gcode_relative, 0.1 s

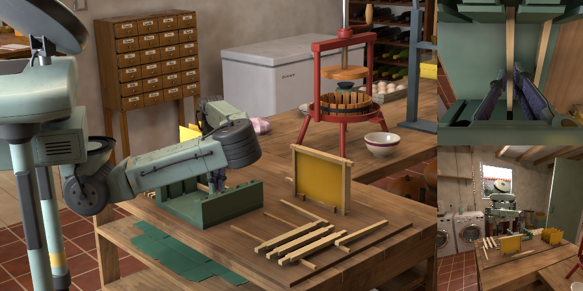R 559 277 879, 0 0 -100, 87 49 0, 11. Base. Camera 314 -1436 1583, 14 94 -31, 98 -17 -5

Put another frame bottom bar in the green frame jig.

G91 G1 X0.0 Y0.0 Z-1.6 A0.0 B0.0 C0.0 S0.4
